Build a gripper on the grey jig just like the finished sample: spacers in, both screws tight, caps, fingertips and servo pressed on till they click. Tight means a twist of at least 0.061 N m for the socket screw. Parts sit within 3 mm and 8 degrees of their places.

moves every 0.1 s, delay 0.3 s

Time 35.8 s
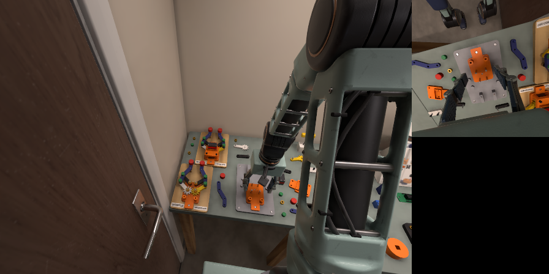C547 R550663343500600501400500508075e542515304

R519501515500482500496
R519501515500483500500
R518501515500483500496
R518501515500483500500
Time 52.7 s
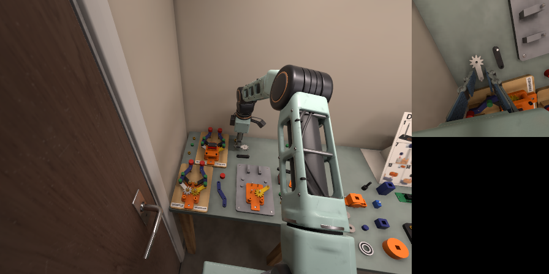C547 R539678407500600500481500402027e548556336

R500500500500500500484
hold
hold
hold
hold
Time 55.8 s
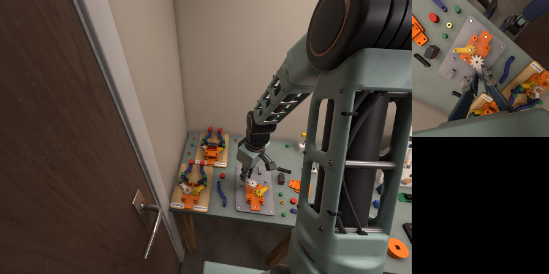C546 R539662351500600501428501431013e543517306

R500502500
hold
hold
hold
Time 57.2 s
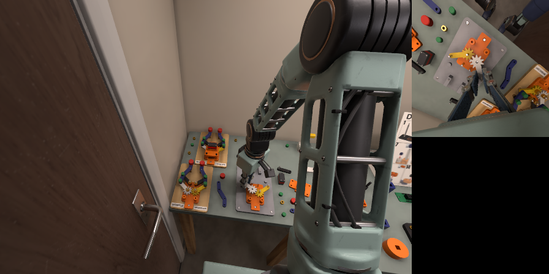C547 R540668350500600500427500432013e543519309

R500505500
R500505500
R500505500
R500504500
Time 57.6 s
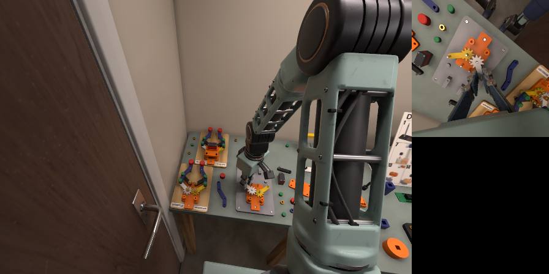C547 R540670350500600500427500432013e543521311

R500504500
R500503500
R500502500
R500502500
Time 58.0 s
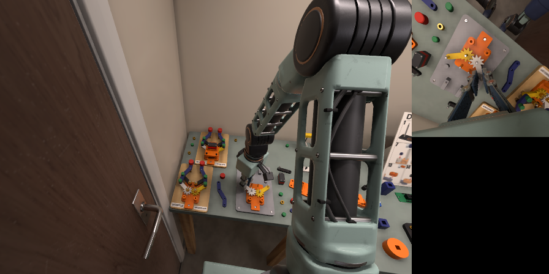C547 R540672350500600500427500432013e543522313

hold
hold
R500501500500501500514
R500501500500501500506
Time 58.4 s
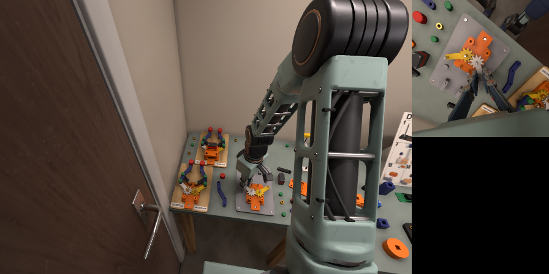C547 R540673350500600500427500432013e543523314

hold
hold
hold
hold
R500493501
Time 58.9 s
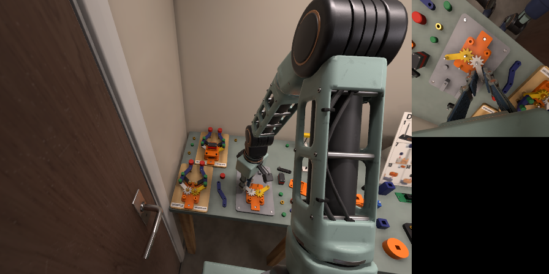C547 R540673350500600500426500432019e543523314

R500485501
R502477501500499500500
R506475504500497500500
R517482509500494500500
R527491515500491500504
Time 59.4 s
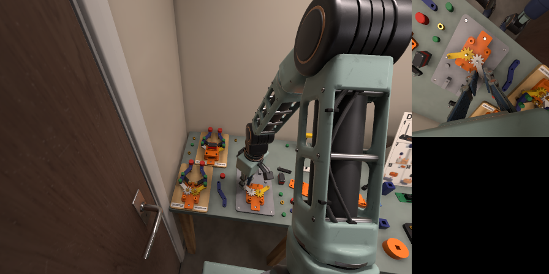C547 R540671350500600500426500432019e543521311

R533497519499489501500
R534500520499489500500
R533501519500489500497
R533501520501489500500e519510506
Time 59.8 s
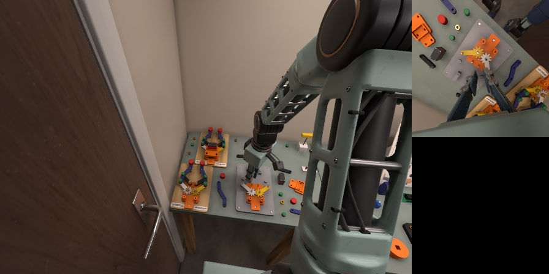C547 R545662353500600500431501428019e548518307

R534501520501489500500
R533501520500489500500
R533502520500488500500
R533504519501488499500
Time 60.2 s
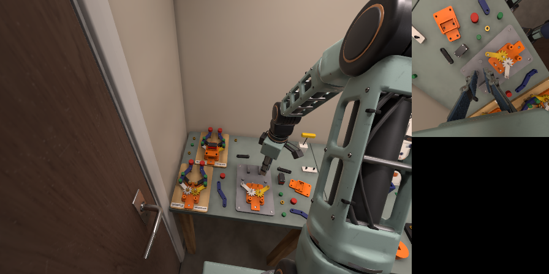C547 R560662362500600499444499417020e558522310

R526513515501491499500
R518523511500494500505
R510527506
R503524502
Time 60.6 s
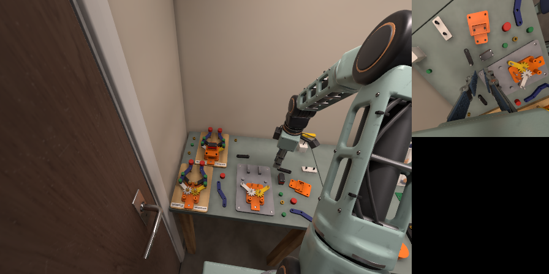C547 R576663372500600500462499408020e567528313

R499518500501500499497
R499513501
R500508500
hold
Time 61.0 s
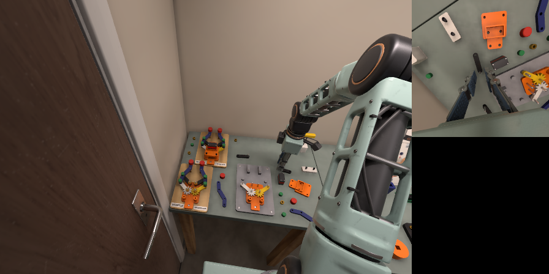C547 R581672375499600499467499406025e572537318

hold
hold
hold
R499500500500500500486
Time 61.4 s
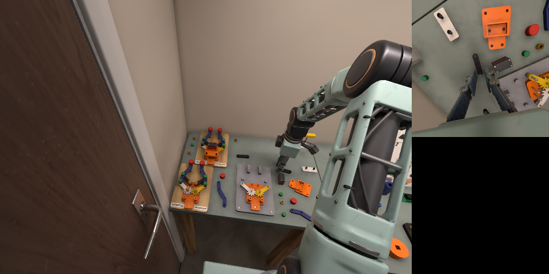C547 R581677375500600500467500406022e572539320

hold
R500500500
hold
hold
R500500500500500500495
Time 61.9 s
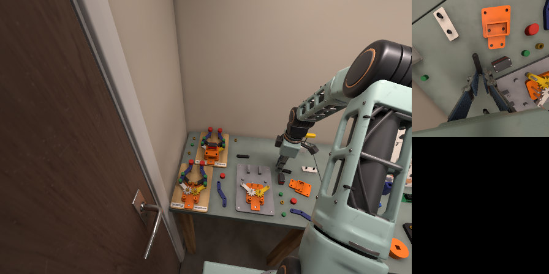C547 R581677375500600500467500406014e572539320

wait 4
R500493500
R500486500
R500477500
R498473499
R490471496500503500500
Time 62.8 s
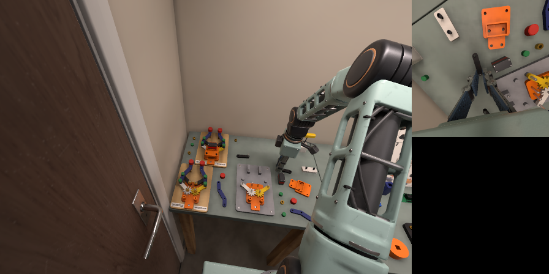C547 R581676375500600500467500406013e572538319

R481476493500507500500
R472485490499510500500
R467495489499511500500
R464500489500512500500
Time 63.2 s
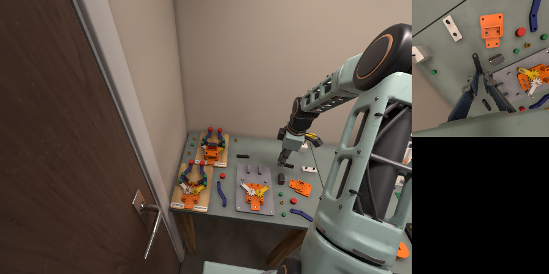C547 R579665374500600500466500406013e570531314

R463501488500512501500
R463501488499512501500
R463501488499512500500
R464500488500512500500
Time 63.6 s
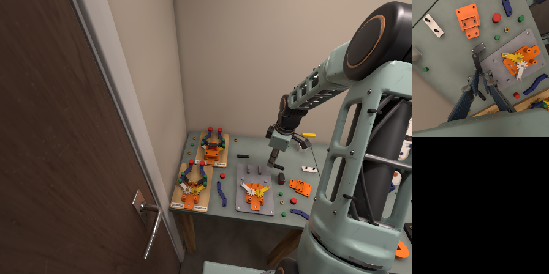C547 R565661369500600500451500413013e560525312

R466500488500512500500
R471502490500510500500
R477505493500507500500
R486509496500504501500
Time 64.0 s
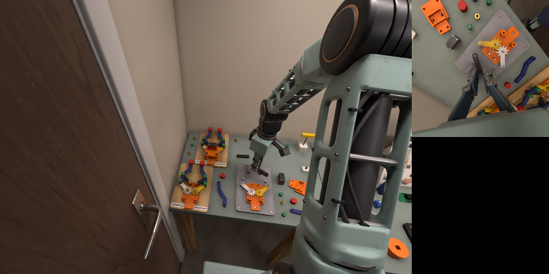C547 R549662364500600500436500423013e550521311

R495510499
R500507500
R500502500
hold
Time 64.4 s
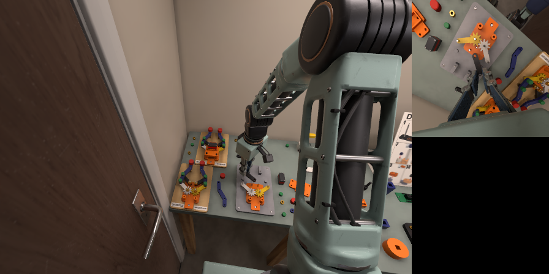C547 R539664361500600500427500431013e544521311

hold
hold
R500500500500501500500
R500501501
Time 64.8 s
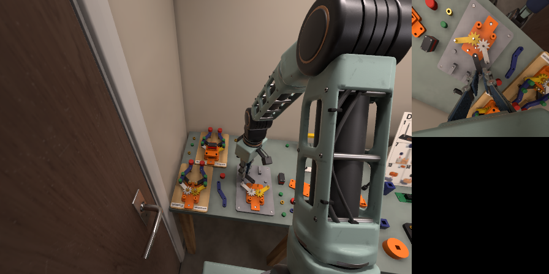C547 R539665360500600500427500431013e544522312

R500502501500501500500
R500503501
R500503500500501500500
R500504500
R500505500
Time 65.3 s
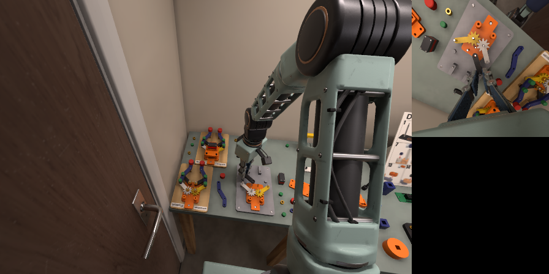C547 R539666361500600500426500432013e544522313

R500505500
R500505500
R500505500
R500506500
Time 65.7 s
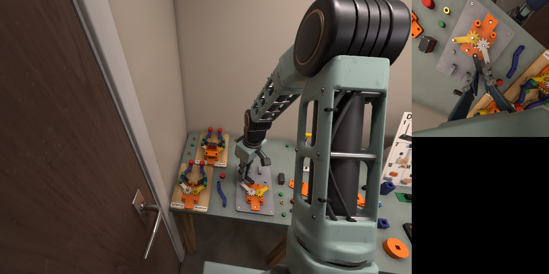C547 R539668361500600500426500433013e544523314

R500506500
R500505500
R500504500
R500503499
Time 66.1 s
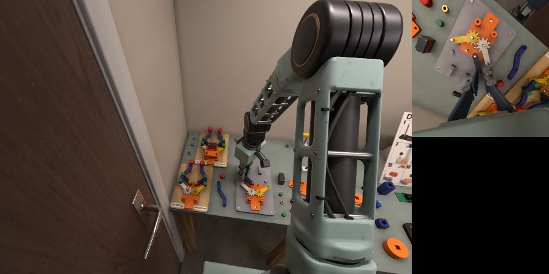C547 R539670361500600500426500433013e544525315

R500503500
R500502500
R500501500
hold
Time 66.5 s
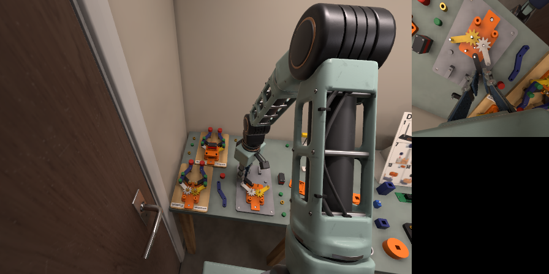C547 R539672361500600500426500433013e544526316

hold
R500501500
hold
R500500500
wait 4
R500500500500500500515
R500500500500500500505
hold
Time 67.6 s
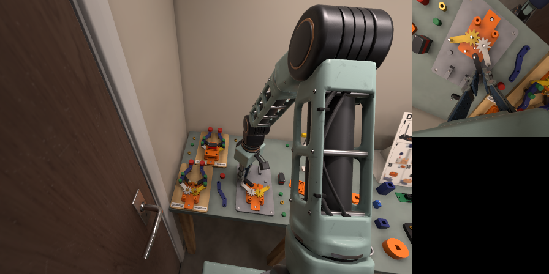C547 R539673361500600500426500433013e544526317

hold
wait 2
R500494500
R500486500
R500477500
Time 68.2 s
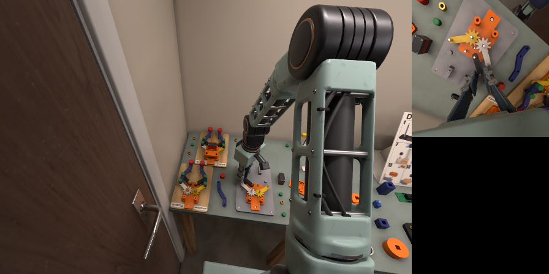C547 R539673361500600500426500433018e544526317

R500473501500502500500
R501476504500508500500
R502483506499514500500
R503490508499516500500
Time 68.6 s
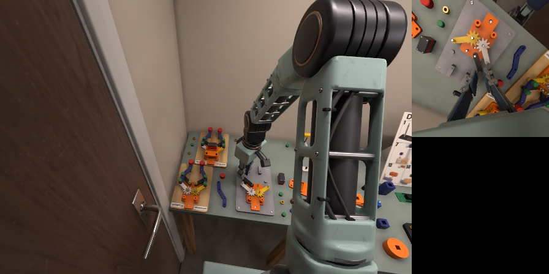C547 R539667361500600500426500433019e544523313

R503495508500517500500
R503498508500518500500
R503500508500518500500
R503501508500517500500
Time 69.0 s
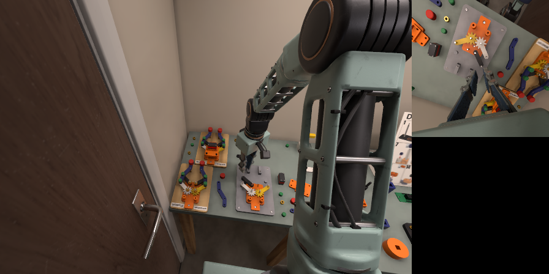C547 R540659363500600500415500447019e543519309

R503501507500517499505
R502502507500517500500
R502502508500517500500
R503502508500518500497
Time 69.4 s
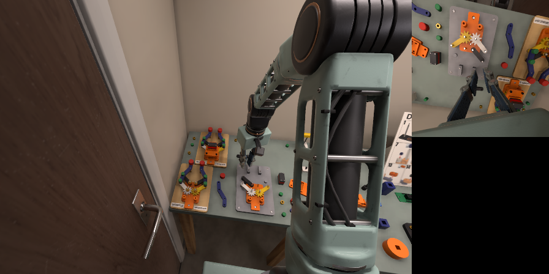C547 R541658366500600500404500472019e541520311

R503501508500518500500
R503501507500517500500
R503502507500517500500
R502501508501517500500
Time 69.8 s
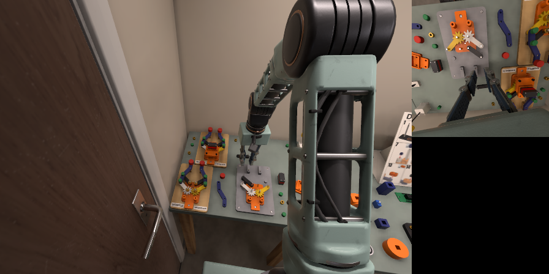C547 R542659369500600500400500495024e538522313

R503501508500517499500
R503501508500518500500
R503502508500518500504
R503501508500517500500
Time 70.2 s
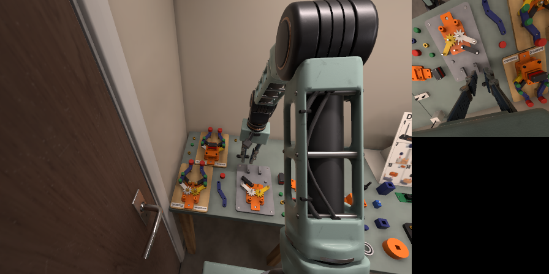C547 R543660373500600500403500524020e537524315

R502501508500517500500
R503502508501517500497
R503501508501517500500
R502501507500517500500
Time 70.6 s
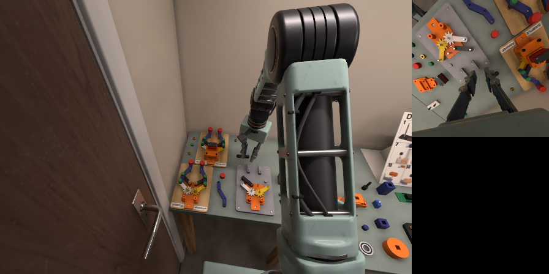C547 R545660377500600499413500549024e534527317

R502501507500517500500
R503502508500517500500
R503501509500517500500
R503501508500517500500
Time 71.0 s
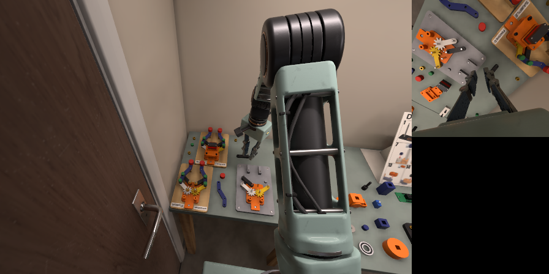C547 R546661380499600500429500570021e532529319

R503501508500518499505
R503501508500517499500
R502502507500517500500
R503503507501517500497
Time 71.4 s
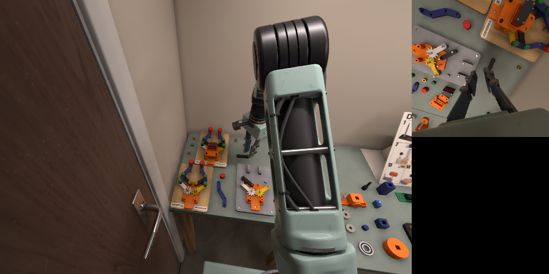C547 R547661383499600500447500585021e530532321

R503503508501518500500
R502505508500517500500
R503507508500517500500
R503513507500516500500
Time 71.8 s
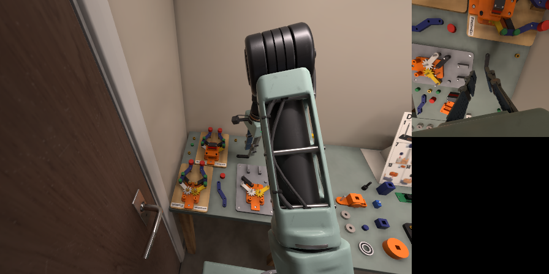C547 R548662387500600500474500597024e528535323

R502520506500514500500
R501524504
R501523501501502500500
R500518500
